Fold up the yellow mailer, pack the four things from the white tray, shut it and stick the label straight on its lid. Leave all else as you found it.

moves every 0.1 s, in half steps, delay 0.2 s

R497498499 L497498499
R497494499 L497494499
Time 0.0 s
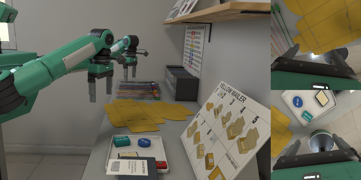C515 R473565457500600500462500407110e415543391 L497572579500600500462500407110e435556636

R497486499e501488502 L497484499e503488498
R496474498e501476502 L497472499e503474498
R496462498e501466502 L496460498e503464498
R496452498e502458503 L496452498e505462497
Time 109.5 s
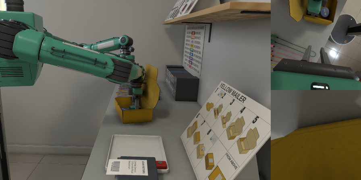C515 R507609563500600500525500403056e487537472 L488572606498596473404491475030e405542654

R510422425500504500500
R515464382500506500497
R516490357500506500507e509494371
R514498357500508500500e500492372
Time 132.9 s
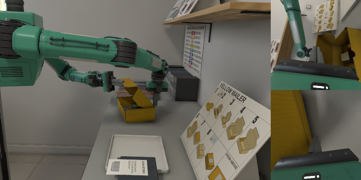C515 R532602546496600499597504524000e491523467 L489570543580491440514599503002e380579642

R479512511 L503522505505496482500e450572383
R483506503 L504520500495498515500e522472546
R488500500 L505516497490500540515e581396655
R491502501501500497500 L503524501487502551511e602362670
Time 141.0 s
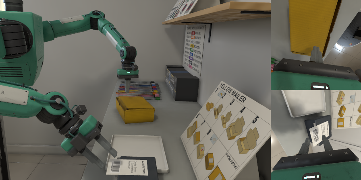C515 R488594393571571500571429500042e371521352 L494588554500600500404500474000e442488621

R499500503500500500495 L495540470
L500532488
R498498501500500500495 L498528497
R501500502 L497536499
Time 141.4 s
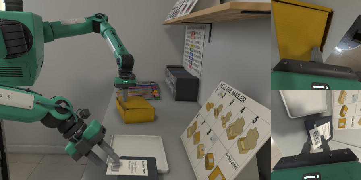C515 R489596394571571500571429500032e375522351 L492596544501600500404501474000e448493612

R503498501500500500495 L497542499
R504492500 L498544501
R509482499500500500495e498500501 L500548500
R517468501e503498501
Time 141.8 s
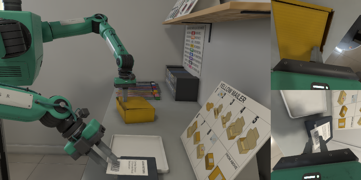C515 R489595394571571500571429499022e376522351 L492596544501600500404501474000e449494611

R525458503500500500495 L500544500
R528454503 L500524504
R527452502498500501497 L506498513e495496508
R523448502 L525476543498500504500e485490526
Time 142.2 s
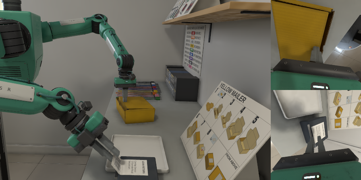C515 R492588393571571500571429499012e377521351 L492596544501600500404501474000e449494611

R518444505500500500497 L544456577497500507500e478490540
R508444505 L551444593496500509500e477498543
R498452501499500498497 L554446594496500509500e483502532
R497470499 L548456581498500508500
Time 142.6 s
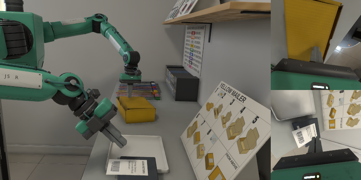C515 R498578394570571500571430500001e379519350 L499590554496600499404496474000e446493616

L537464562499500506500
L520480535499500503500
hold
L497498502500500500500
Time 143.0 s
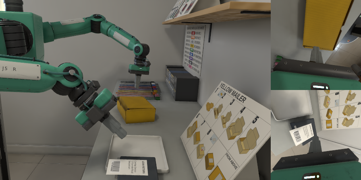C515 R497573394570571499571430500000e378518350 L508582570490599497404490474000e443493622

hold
R496500500500500500514 L496500498
R485504502500500500511 L482508478501500497500
R471510502500500500529 L466516453501500494500
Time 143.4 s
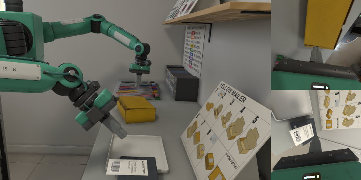C515 R497573394571571500571429500000e378518350 L508582570490599497404490474000e442494622

R455516500 L450524428504500491500e511486476
R447522498500502500522 L442532411503500489500e518486465
R448534500e457508511 L443536413503500489500e521492458
R456546502e465514508 L453540426502500492500
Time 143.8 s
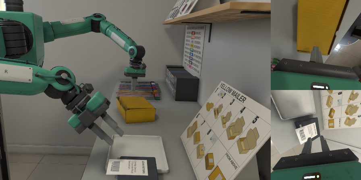C515 R489577394571571499571429499041e370518352 L499587556496600499404496474000e444491618

R470548505e484514505 L472540449
R482542505e495518503 L490540469499500498500
R492524503 L500532488
R497506502500500500504 L499526498
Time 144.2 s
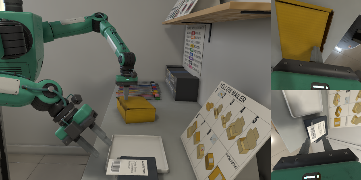C515 R483586394571571499571429499041e365520353 L493594545500600500404500474000e448492612

L498532501
R501500502 L498540501
R503502501500500500497 L498546501
L499550503
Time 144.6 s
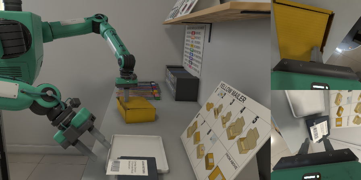C515 R482587394571571499571429499045e365522354 L494596544501600500404501473000e449494611

L499552503
hold
hold
hold
hold
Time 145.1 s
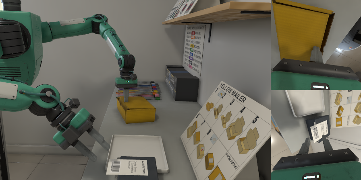C515 R482588394571570499570429499042e365522353 L494596544501600500404501473000e449495610

hold
hold
R509500504
R511500503
hold
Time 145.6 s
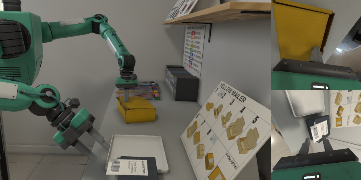C515 R482588394571571499570429499042e365522353 L494596544501600500404501473000e449495610

hold
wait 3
R524496520500498512495 L498524501
R544490543499494522487 L496500500e496492505
R561482570499492532500 L489476502487502499500e481480531
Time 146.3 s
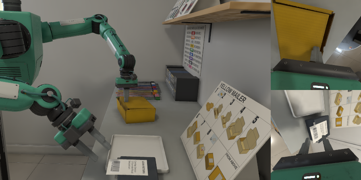C515 R483588394571570499570429499042e366522353 L494596544501600500404501473000e449495610

R559474586497490537493 L479458504474500493500e466484562
R554468601498488539500 L469464510462500488500
R548472609497488537496 L466482514454500487500
R539482618497488533500 L469494515451500486500
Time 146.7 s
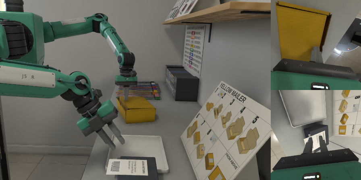C515 R494585406554584502584446504022e393517349 L492592544502600492404500474000e445492617

R527490622495488527500 L471496511452500488500e430556596
R516498627497490521500 L472498508455500488500e434560579
R508504632497490518496 L474500504460500490500
R503506635498488515500e638480583 L483508492472500494500e470540531
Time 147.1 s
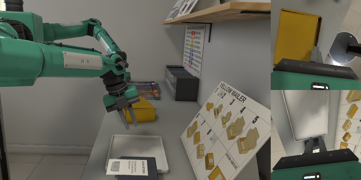C515 R503581430532595504594467513018e428513356 L486590546511591459404500474000e431501638

R500506635497488514500e627482593 L493518481483500496500e497540507
R497506630499490513500e615488600 L498514482
R491508624499492513500e601490600
R482504625499494510500
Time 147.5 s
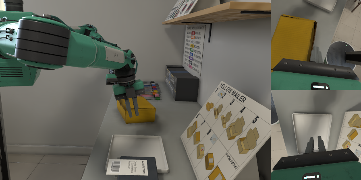C515 R504582459520598503596479521014e457509373 L483591545516579441404500474000e424510646

R476502626500496507503
R470508625499498506500
R469508623500500504495e563506614
R464510622500500504500e554506615
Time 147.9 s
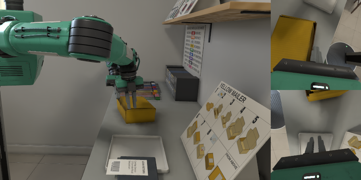C515 R501583485512599503596487525017e476508395 L483592544516579441404500474000e424511646

R463512618e545508620 L497498499
R465522610499500503500e536518610
R472536594e527526599
R481542571e516530578
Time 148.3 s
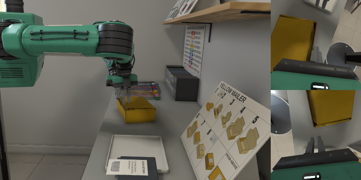C515 R494586511509600502596491526012e488510419 L483592544516579441404500474000e424511646

R488536552e509526556
R494520528
hold
R499498498
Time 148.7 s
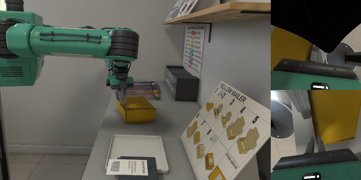C515 R490594528508600502596492525012e492514437 L483592544516579441404500474000e424511646

hold
hold
hold
R496498498
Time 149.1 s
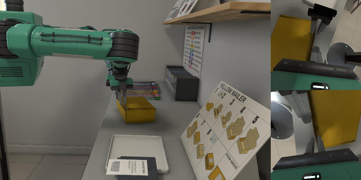C515 R490595529508600502596491525012e492515438 L483592544516579441404500474000e424511646

R492498495 L498498497
R492498495
hold
hold
R499500498 L499500498
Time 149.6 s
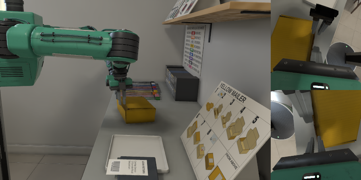C515 R489594528508600502596491526012e492515438 L483592544516579441404500474000e424511646

R499506498 L501504494
R499514498 L504510491
R497516499 L507514489
R497516499 L507514489
R500512500 L504512491
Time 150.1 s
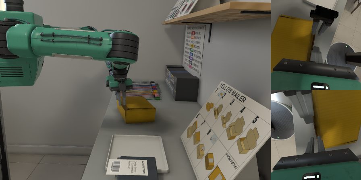C515 R489596528508600502596491525012e492516438 L483593543516579441404500474000e425512645

R502508499500500500488 L503510493
L503508493
R500502500 L502506492
L500504493
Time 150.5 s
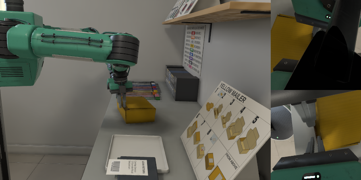C515 R489599528508600502596492525002e492518438 L485596541516579441404500474000e428514643

R500500500
hold
hold
R497500499502498499514
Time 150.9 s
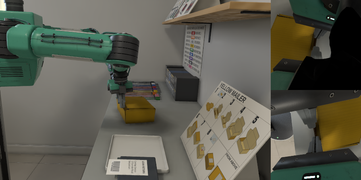C515 R489599528508600502596492525002e492518438 L485597540516579441404500474000e428514642

R497500499502498499507
R497506499500500500500
R497510499
hold
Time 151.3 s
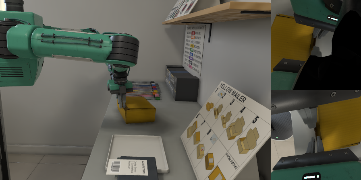C515 R489599528508600502596491526008e492518438 L485597540516579441404500474000e428514642

R499502498500500500492
R501498497
R502498499 L498498501
L500500504500502500500
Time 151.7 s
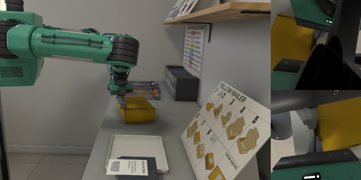C515 R489601528508600502596492525002e492519438 L485597541516579441404500474000e428514642

L503502508
R499502498 L507502507
R499508498 L510500505
R499512498 L513500501
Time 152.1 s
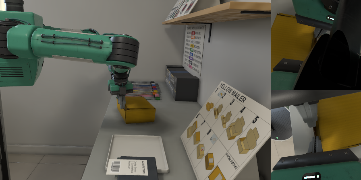C515 R490601528508600502596492526002e492519438 L486598542515579440403500475000e428516643

R499514498 L513500501
L512498500
R496516498 L512494500499500498500
L509486499
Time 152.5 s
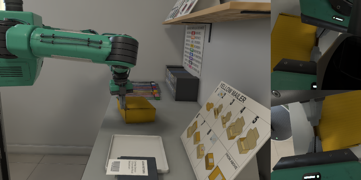C515 R490601529509600502596491525002e492519438 L488598543515579440403499475000e428517643

L507480500
L507478500
L507478500e502486499
L507484500
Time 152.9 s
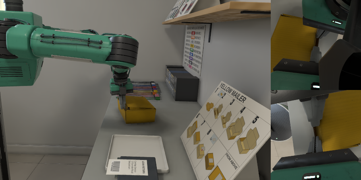C515 R490601529509600502596490525002e492519438 L488596543514579440403499475000e428517643

hold
hold
hold
L493492500
R495514496 L478488502
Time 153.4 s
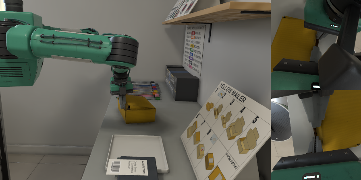C515 R490601529509600502596490525002e492519438 L489594543514579440403499475000e428515643

R496510498 L461480520
R496506498 L451476545502500499500
R496500498 L449474580503500501500e425482557
R496496498 L450480605506502501500e409486562
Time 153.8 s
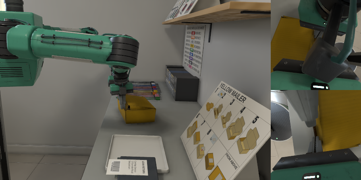C515 R490601529509600502597491525002e492519438 L484592544515579440403500475000e424513646

R499488498499498506500 L458482614506502501500e404492558
R504480500496498512500 L463486611507502503500
R513470501496500519500 L473488595507502503500
R517464504494500525500 L480492574506502501500
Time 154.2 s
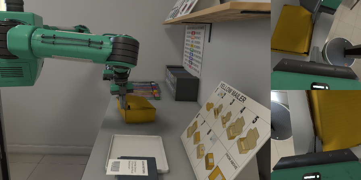C515 R490600528507600502596493526002e492519438 L475587564515580443403500475000e406509658

R524458504493500530500 L490496540
R528456506492500533500e503492527
R533454508492500536500 L500500500
R537454510492502536500 L499498498
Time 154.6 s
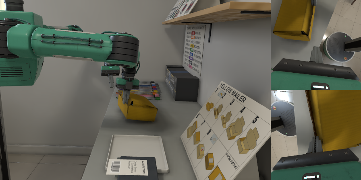C515 R494593529489599497596512526002e492518440 L470586580514582445403500476000e393510664

R537458510492502536500
R536464508492500536500
R538468507492500533500
R538472507493500530500
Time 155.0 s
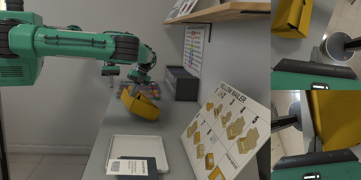C515 R502583532459591490588542523002e493518453 L470586581513582445403500476000e393510664

R535478506495500527500
R530482507495500522500
R525488506497500518500
R520490502499500513500
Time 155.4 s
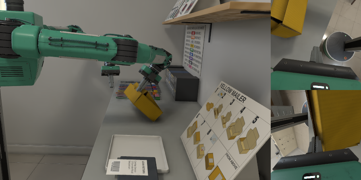C515 R509578534441580485577560521002e491521463 L470586581513582445403500476000e393510664

R511494498500500507500
R501496497500500500500
R490500495503500493500
R481502493504500488500e509488466
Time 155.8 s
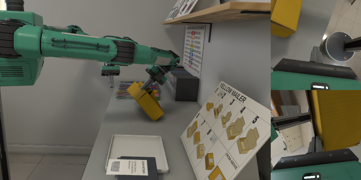C515 R514576535433573484570569519002e489523474 L470586581513582445403500476000e393510664

R472506489507500481500e512484440
R463510490507500474500e512484433
R458516486509500469500e510486425
R455522486509500466500e505486426
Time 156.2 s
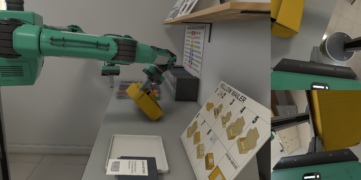C515 R511578534440578485576562521002e491520466 L470586581513582445403500476000e393510664

R454532487511500465500e502490432
R455536488511500465500e501494445
R460538490509500466500e499496453 Le510496496
R465540486509500466500e498498463
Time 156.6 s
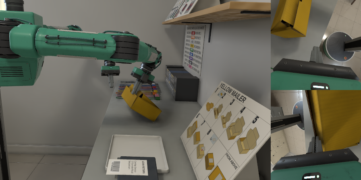C515 R502583532461592491589540524002e493517450 L470586581513582445403500476000e393510664

R471540488508500467500
R471540488506500468500 L500502493
R476534492506500472500 L510502470
R481528493506500475500 L519502443497500499500
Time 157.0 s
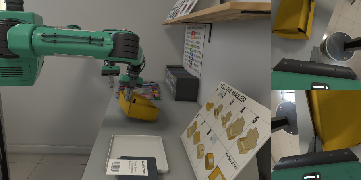C515 R495592530486599497596514526002e492516441 L470586581513582445403500476000e393509664

R489524493504500481500 L528504416e572502469
R491518494503500486500 L534506400494500499500e587500457
R494510494500500493500 L536510392494500499500
L534512396494500499500
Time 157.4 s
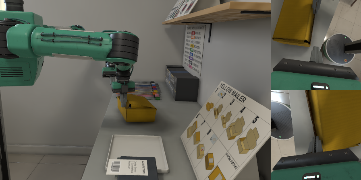C515 R491599529505600502597495525002e492517438 L474587570514582444403500476000e402510660

L527510415496500498500
R497498499497500499500 L518510439496498498500e551506461
L508504467
L501500487
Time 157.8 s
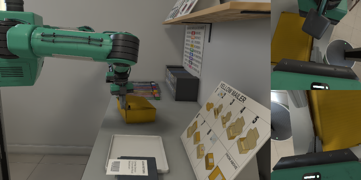C515 R490600528508600503596491526002e492517438 L482589550514580441403500477000e420511650

L499498498
hold
hold
hold
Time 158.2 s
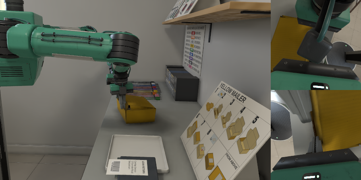C515 R490600528508600503596491526002e492517438 L483590545515579440403500476000e423511647

L505478504503500501500
L514458510508498502500
L532456513514496503500
L544474513517496504500
L542508511514498503500e531492471
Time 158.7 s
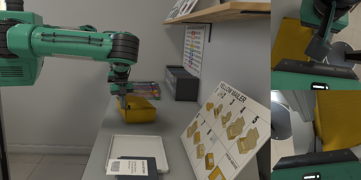C515 R490600528508600502596491526002e492517438 L485586547515580442403500476000e423508647

L530536507511500503500e531508471
L514546503e524518478
L503540501
R499498498497500499500 L497532499
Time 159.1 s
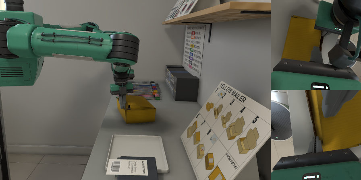C515 R490600528508600503596491526002e492517438 L493587549513586451403500474000e429505642

L498530497
L499528498
R497498499500500500514 L499526498
R494498499500500500508 L499520498
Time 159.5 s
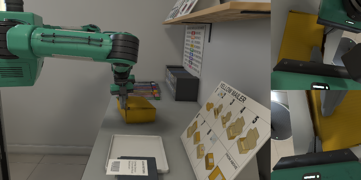C515 R490600528508600503596491526002e492517438 L494594549513586451403500474000e430509640

R494496499 L496514498
R494490499
R494482499 L497506499
R496466500e501476502
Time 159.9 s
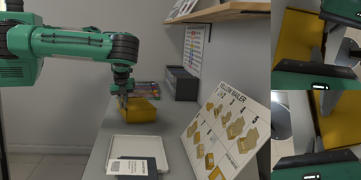C515 R490600528508600503596491526011e492517438 L494598549513586451403500474000e431511640

R497454495500500500504 L499506498
R502446470
R508446438 L499502498
R519456410499500498500 L500486500
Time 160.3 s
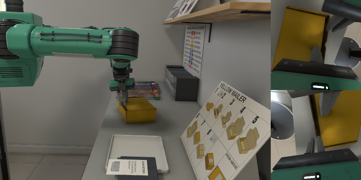C515 R489593527508600503596491526015e492511435 L494598549513586451403500474000e431511640

R525468394e472478395 L500466504504500502500e500478500
R531478381501502497500e461484385 L512450519512500504500e506460491
R534484374501502494505e450490380 L524448534523502509500e517452478
R531494369e441498381 L537458548533502515500e531454459
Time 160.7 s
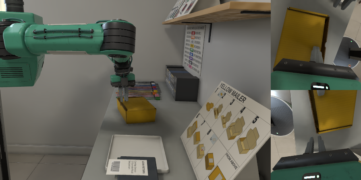C515 R494584508509600503596490526015e486506413 L494594550512587453403500474000e431507639

R527496370500500496503e432502384 L547466556539502520500e540456447
R521496368500504493500e422504388 L548472562542502521500e545462436
R517496369501506490505e414508393 L544474562539502518500
R511494370501508487500e403510395 L536478553533502515500
